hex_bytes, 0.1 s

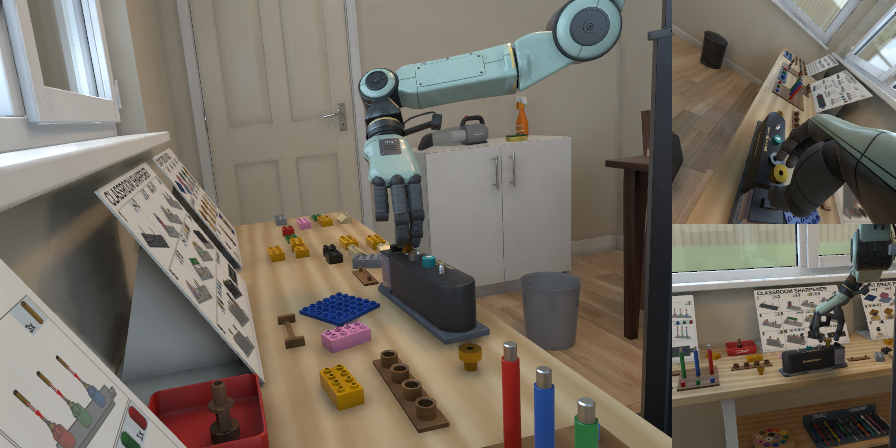R 96 208 846, -2 100 0, -2 0 -100, 39, tips 20 27 148, 31 85 150, 8 85 149, -13 48 80. Base. Camera 325, -2 21 98, 100 9 0

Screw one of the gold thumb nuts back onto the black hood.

8008008007FC8185E9A9E800800800800800800800800800800800800800800800
